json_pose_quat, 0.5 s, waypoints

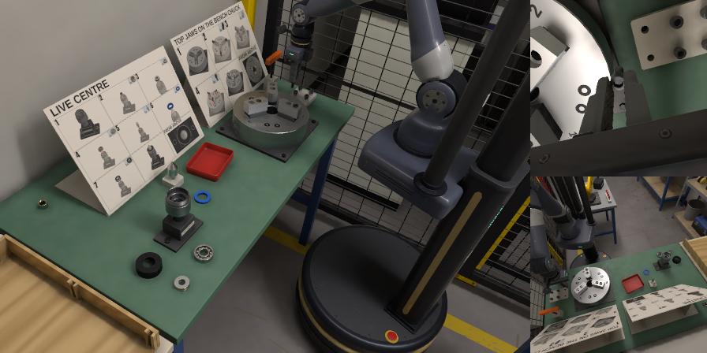R 517 81 137, 0 0 -100, 29 -96 0, 14. Base. Camera -291 1123 863, 47 -57 -67, -70 -71 11
{"arm": {"position": [0.517, 0.081, 0.137], "rotation": [0.001, 0.990, 0.144, 0.002], "gripper": 0.014}, "base": [0.000, 0.000, 0.000]}

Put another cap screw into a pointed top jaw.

{"arm": {"position": [0.444, 0.179, 0.182], "rotation": [-0.001, 0.989, 0.145, 0.001], "gripper": 0.010}}
